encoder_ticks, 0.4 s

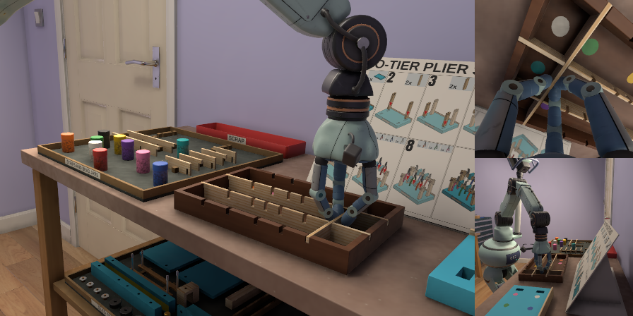R joints 26 41 77 4 52 -140, 519 -270 35, 1 -3 -100, -38 93 -3, 0, tips 0 -11 146, 5 5 145, -5 4 145. Torso joints 230. Base. Camera 84 -712 280, 48 84 -26, 87 -49 4
2345,2519,2922,2094,2638,451,0,0,-11,146,5,5,145,-5,4,145,230,0,0,2048

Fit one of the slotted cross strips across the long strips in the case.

2345,2520,2922,2094,2637,451,9,0,-16,146,8,7,145,-9,7,146,230,0,0,2048
